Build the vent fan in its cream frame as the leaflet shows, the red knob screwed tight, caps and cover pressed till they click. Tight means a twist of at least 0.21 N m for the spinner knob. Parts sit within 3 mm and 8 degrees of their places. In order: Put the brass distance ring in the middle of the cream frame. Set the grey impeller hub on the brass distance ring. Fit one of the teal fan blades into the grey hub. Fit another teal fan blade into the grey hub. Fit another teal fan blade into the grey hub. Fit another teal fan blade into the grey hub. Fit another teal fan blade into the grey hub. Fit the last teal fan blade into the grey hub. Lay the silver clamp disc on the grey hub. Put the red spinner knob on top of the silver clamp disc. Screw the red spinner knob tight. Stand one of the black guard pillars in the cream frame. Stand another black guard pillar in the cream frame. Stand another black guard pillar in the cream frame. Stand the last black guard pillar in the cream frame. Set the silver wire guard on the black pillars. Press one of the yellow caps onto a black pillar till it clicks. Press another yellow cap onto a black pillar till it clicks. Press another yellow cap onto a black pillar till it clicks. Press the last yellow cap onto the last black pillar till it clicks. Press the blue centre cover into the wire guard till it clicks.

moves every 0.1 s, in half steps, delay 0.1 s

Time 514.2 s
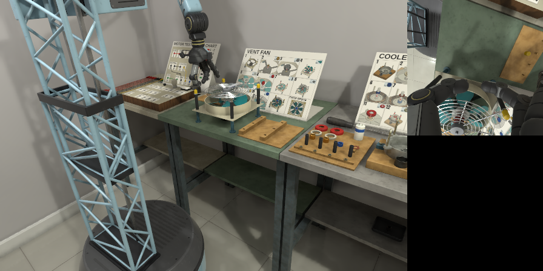C527 R493597582500600500552501585023t500476658i530625657m500522660r470624657e456427625

R526554601501542498500e549512482
R523550593501540498500
R519544584502536501500
R519540577502532501500
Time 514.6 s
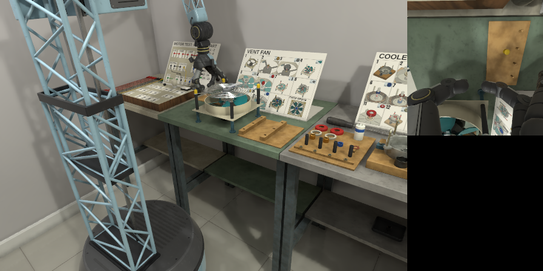C527 R499608602500600499575501566023t500476658i530625657m500522660r470625657e466429621

R520538571501530498500e488540516
R516536569501530498500e455552535
R512534564501526498500
R513530555501524498500
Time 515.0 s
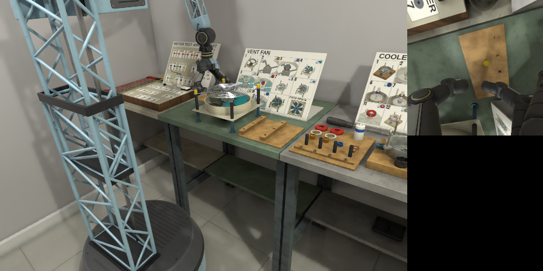C527 R502616617500600499588501548023t500476658i530625657m500522660r470625657e465438623

R512522539503518499500
R507512520
hold
hold
